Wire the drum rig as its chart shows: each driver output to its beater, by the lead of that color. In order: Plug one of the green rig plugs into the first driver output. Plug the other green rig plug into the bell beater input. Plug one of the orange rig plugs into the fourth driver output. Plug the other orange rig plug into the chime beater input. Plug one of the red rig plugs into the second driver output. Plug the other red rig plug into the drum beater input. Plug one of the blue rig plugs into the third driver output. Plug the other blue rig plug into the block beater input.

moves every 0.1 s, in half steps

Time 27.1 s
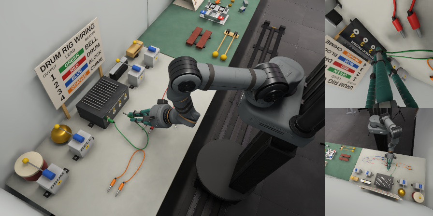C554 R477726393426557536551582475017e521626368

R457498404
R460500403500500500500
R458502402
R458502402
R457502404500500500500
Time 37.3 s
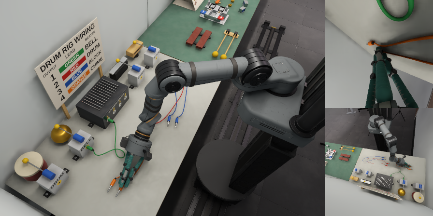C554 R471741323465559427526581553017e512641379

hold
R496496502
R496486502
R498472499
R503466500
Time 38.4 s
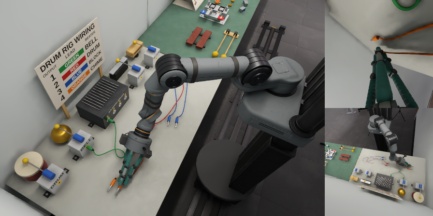C554 R471735323464559427526581553017e512634379

hold
hold
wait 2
R504482518500510500500
R510464537500520500500
R515460553500528500500
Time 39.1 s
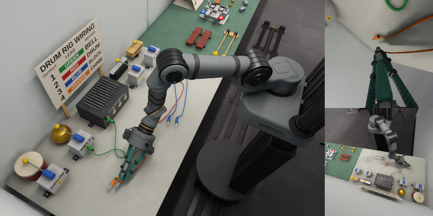C554 R472730328457559431531581550017e512629380

R518468563499532502500
R518480573499536502500
R519490576498536499500
R519494576497536500500
R519498576499536502500
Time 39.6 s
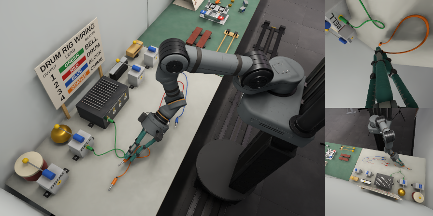C554 R477726348437558448545581537017e513624386

R520502577502538501500
R520504577500538500500e512522524
R520504577499538502500
R520502577499538502500
R519502576499538502500
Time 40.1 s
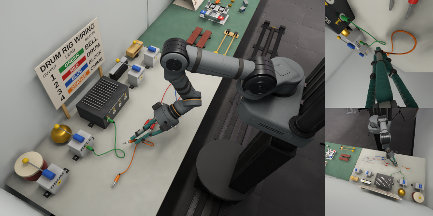C554 R483726368423558472554582519017e516629392

R519504576500536500500
R519502576502536501500
R520502577502538501500
R520502577500538503500
R519502576499538502500
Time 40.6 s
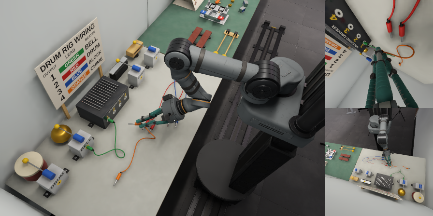C554 R488727389418557500557582500017e520633398

R516504576500538500500
R515504578502538501500
R513504577502538501500
R507508575500536500500
R492512571500536500500
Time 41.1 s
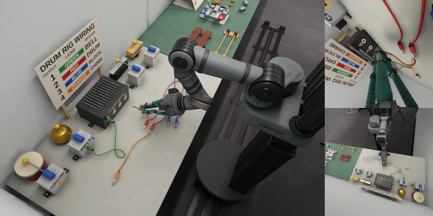C554 R491728409422556527553583481017e524634399

R481516566502534501500
R474516545502522501500
R473516527501510498500
R480510513
hold
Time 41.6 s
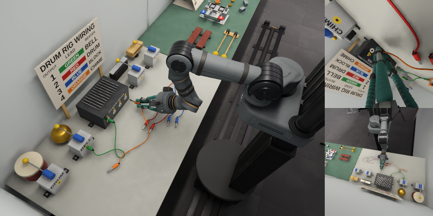C554 R485732418426556538550583475017e522634396

hold
hold
hold
hold
hold
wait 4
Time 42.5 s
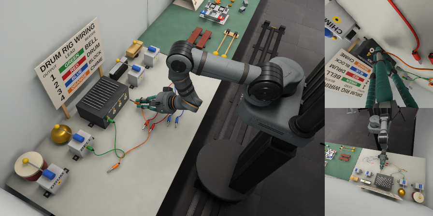C554 R485732418426556538550583475017e522634396

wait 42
R496500502
R492498504500502500500
R480498510
R471498516
R472500514
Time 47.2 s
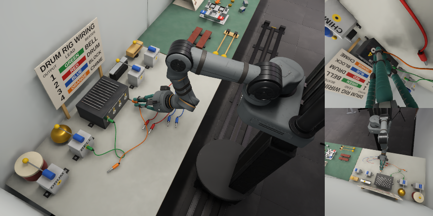C554 R481732420427556539550583474017e521633396

R479500512
R484500508
R483498510
R482498511
R479498512500500503500
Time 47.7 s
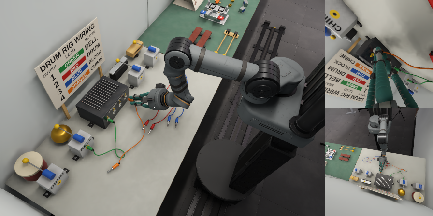C554 R477732423427557539550582474017e520632398

R478498513
R479496512
R474494515502500504500
R471496516
R476498512
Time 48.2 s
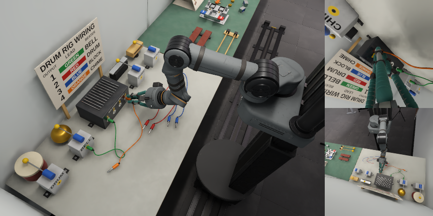C554 R473732425427556539550583474017e519632399

hold
R495498504
R501498498502500501500
R502498497500500500500
R504500498500500500510
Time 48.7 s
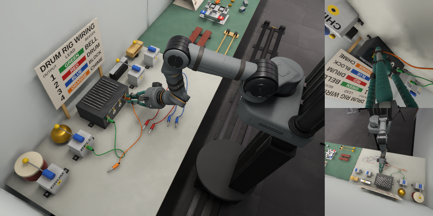C554 R473732425427556539550583474017e519631399

R502498497500500500507
R501498498
hold
hold
hold
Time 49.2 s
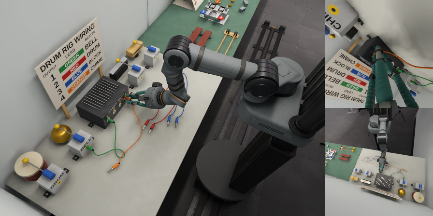C554 R473731425427556539550583474024e519631398

hold
hold
R513480492500500500510
R529460481500496500500e502466497
R537460463500484500500
R534472448500472500500
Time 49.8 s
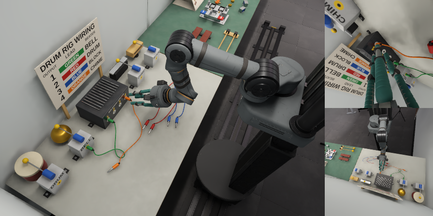C554 R479724419424556533552583478034e520626399

R519486434498466499500
R504494424498462499500
R495498419500460500500
R492502417501460498500
R489504420500462497500
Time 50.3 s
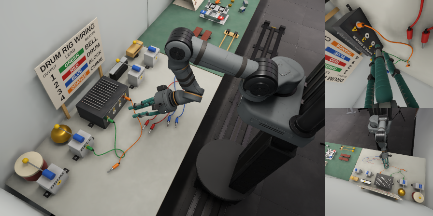C554 R480723398418557506557582497034e520625401

R489504420498462499500
R489504420498460499500
R489504420500460497500
R488504422501460498500
R489506420500460500500
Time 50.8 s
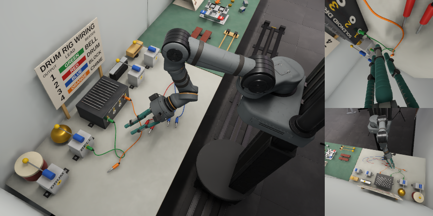C554 R477724377422558477556581518034e517625398

R488512422498462499500
R487516423500462497500
R489518424500462497500
R491522428501464498500
R492522440501468498500
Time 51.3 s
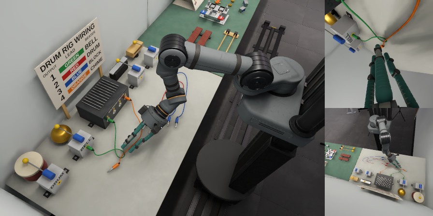C554 R474729357435559453547580536034e514626393

R495518456501476498500
R497510478500488500500
R500504493498496499500
R501500498
R499500502500500500500
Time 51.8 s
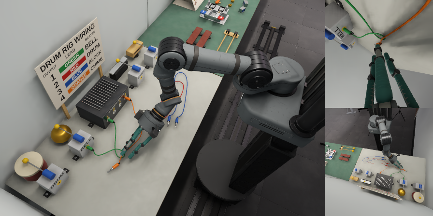C554 R473731352440560447545580539034e513628392

R498502499500500500496
R487508488
R475514477
R468524469500498500500
R467528468
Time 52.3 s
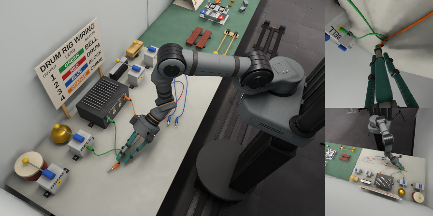C554 R468735347440560446545580540030e512631388

R473528475
R480524483502500501496
R489520492
R497516498
hold
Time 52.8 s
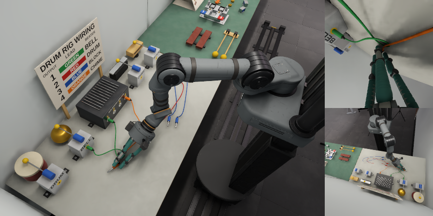C554 R464741344440559446544580540025e512637384

R502506501500500500475
hold
hold
hold
hold
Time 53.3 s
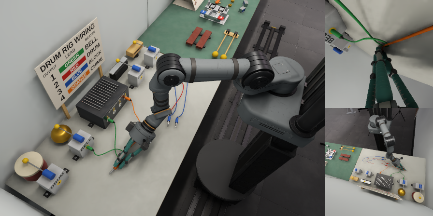C554 R465741344440559446544581540017e512638384

hold
hold
R498494503
R498484503
R498472499
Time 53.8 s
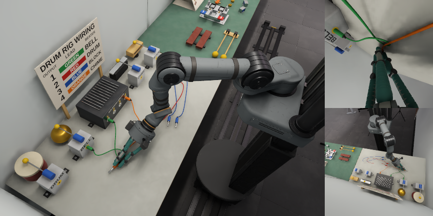C554 R464739344440560446544580540017e512636384

R501466498
R500476500
hold
hold
hold
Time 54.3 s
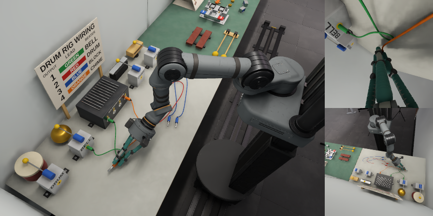C554 R464735344440559446544580540017e512632384

hold
hold
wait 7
R510482517500508500500
R517464537500516500500
R528458560500522500500
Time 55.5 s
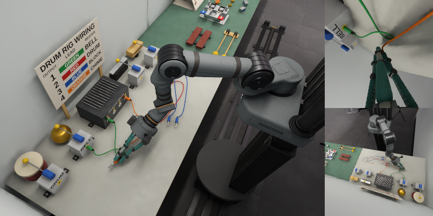C554 R466731348437560450546580538017e513628385

R537466577498528499500
R542478591499532502500
R543490596499534502500
R545498598500534500500
R545502598500534500500
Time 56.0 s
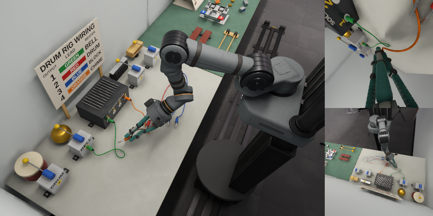C554 R477726372426560470555580523017e515625397

R545502600500536500500
R545504600500536500500
R546504599500536500500
R548504600500536503500
R547502602502534501500
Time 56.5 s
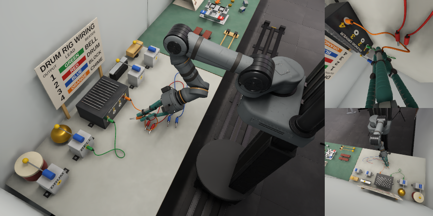C554 R489726398420559495559581504017e521632416

R545502600500534500500
R545502600500536500500
R545502600500536500500e578492550
R546502599500536500500
R549502598500534500500
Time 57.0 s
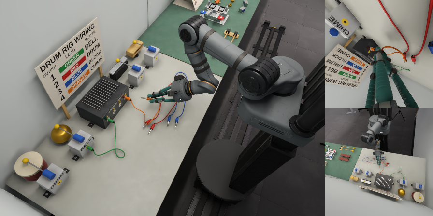C554 R501727425422559521557581485017e537633433

R543506604500536500500
R532508605500534500500
R514512592501532498500e534474478
R497516575501526498500
R482514549501518498500
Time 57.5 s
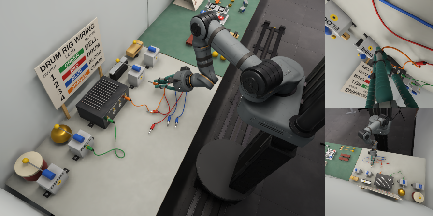C554 R508730450431559542550581469017e546631436

R471514529
R479510515
hold
hold
hold
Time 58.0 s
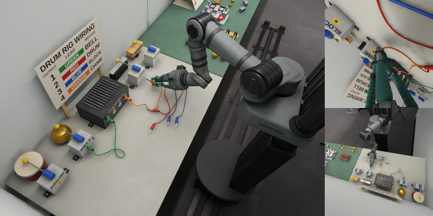C554 R504731454433559545549581468017e543631434

hold
hold
R500500500
hold
hold
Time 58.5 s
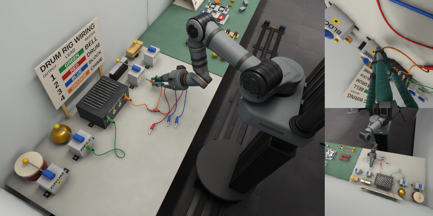C554 R504732454433559544549581468017e543631434

hold
hold
R496500499
R490502500
R477500508
R469500515
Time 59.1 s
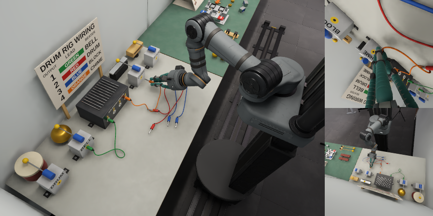C554 R501732454432559544549581468017e541631433

R471500516
R479500512500498500500
R483500510
R483498510
R481498509502500501500
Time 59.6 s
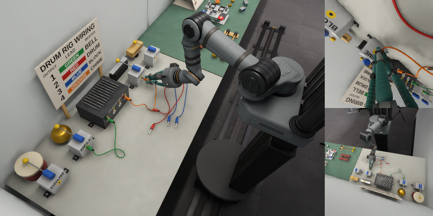C554 R496732457433560544550580468017e538630433

R478496513
R474496515502500504500
R471496519502500504500
R474496515
R470498517
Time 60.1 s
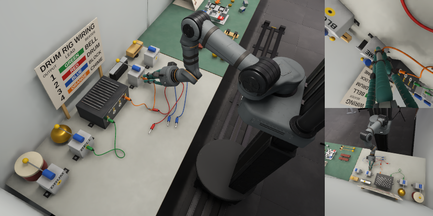C554 R493732459433560544550580467017e537629433

R471498516
R480498510
R493498502
R502500497502500501500
R505500496
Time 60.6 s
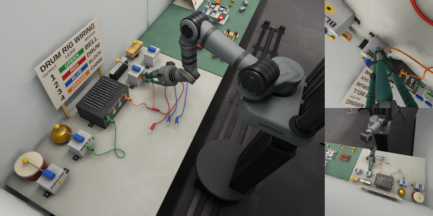C554 R491732460432558544549581468017e536630432

R505500496500500500510
R505500496498500499507
R504500498
hold
hold
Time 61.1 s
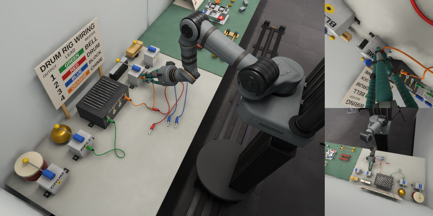C554 R491732460432559544549581468020e537629432

hold
hold
hold
hold
R509482494500500500510
R522466487
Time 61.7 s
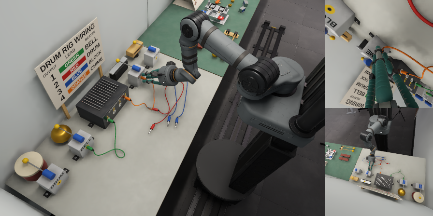C554 R492730459432559544549581468024e537628432

R542460476
R557466470
R558476468
R555486469
R546494474
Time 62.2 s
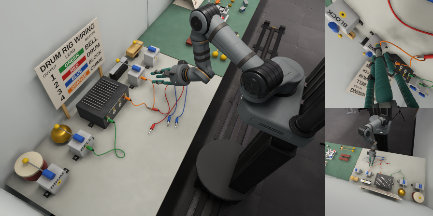C554 R506722452432559544549581468034e545622433

R537500480
R520502490
hold
hold
hold
hold
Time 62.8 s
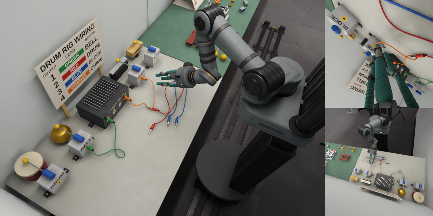C554 R510722449432559544549581468034e549623434

B500506500
B500518500
B500532500
B500544500
B499553500
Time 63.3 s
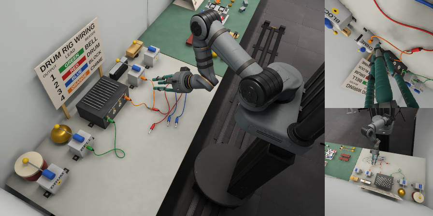C554 R505722439432559544549581468034e543623424

B499560500
B500564500
B499564500
B499561500
B500555500
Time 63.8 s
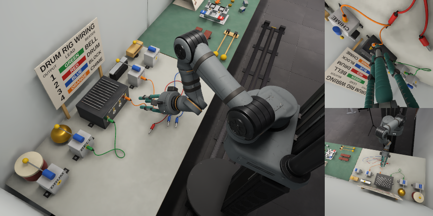C554 R489722409432559544549581468034e527623394

B499548500
B499537500
B500525500
B500512500
hold
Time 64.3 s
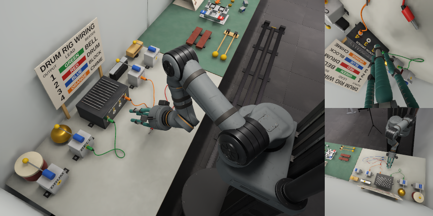C554 R480722393433559544549581468034e518623378

hold
hold
hold
hold
hold
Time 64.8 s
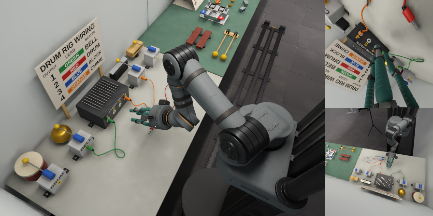C554 R480722394432559544549581468034e519623379

hold
hold
R500502500
Re498502503
hold
hold
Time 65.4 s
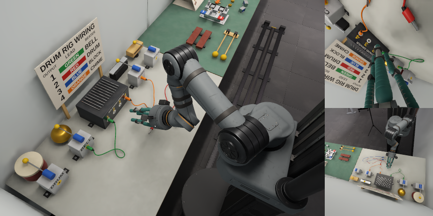C554 R481722394432559544549581468034e518623379

hold
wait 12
R520502510500496500500e531504528
R542504521500490500500
R562506531500486500500
R571508538500484500500
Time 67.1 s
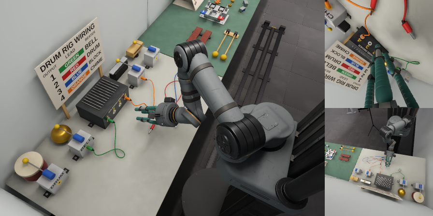C554 R488723398430559541551581471034e530626391

R579510538499482502500
R581512538499480502500
R583516539499480502500e670512559
R580520539499480502500e646504528
R572524533500482500500e614502517
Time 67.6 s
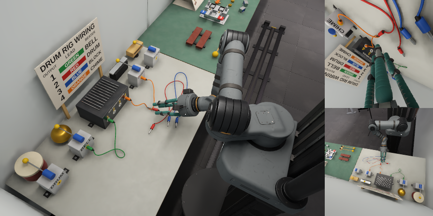C554 R509727408423557529554582480034e572631411

R561524528498484499500
R549522521498488499500
R535518516498492499500
R518510509
R506504502
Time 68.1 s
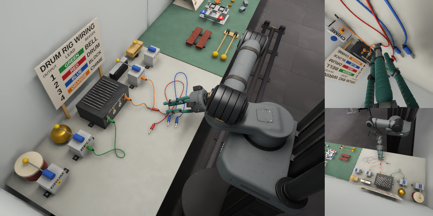C554 R520731413421557522555582484034e588633414

R500500500501500498500
hold
R500500500
R497502500500500500496
R485510504
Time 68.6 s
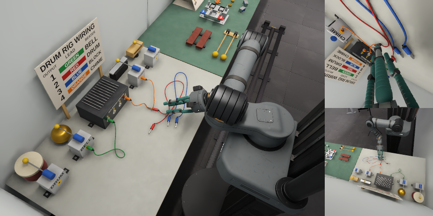C554 R520732413421558522556582485034e587633414

R468520506
R457528508498500499500
R456530510
R463526510501502498500
R470522507501502498496
